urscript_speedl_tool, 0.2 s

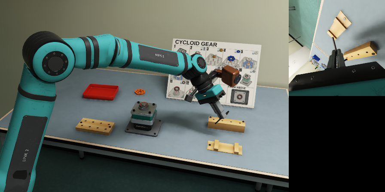R 298 639 973, 52 79 -31, -47 58 67, 4. Camera 749, 0 49 87, 100 1 0

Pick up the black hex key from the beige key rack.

speedl(in_tool([-0.030, 0.036, -0.021, 0.40, -0.11, -0.39]), a=5)
rq_move(255)
